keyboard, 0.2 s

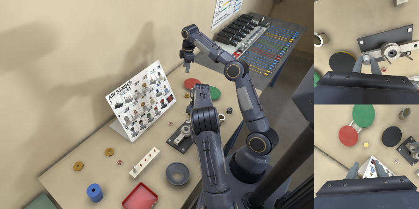R 166 728 1007, 0 100 0, 12 0 -99, 48. L 201 888 742, -3 100 3, -86 -1 -51, 24. Base. Camera 969, -1 72 70, 100 1 0

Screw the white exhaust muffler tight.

L> d1 w1 k1 e25 x11
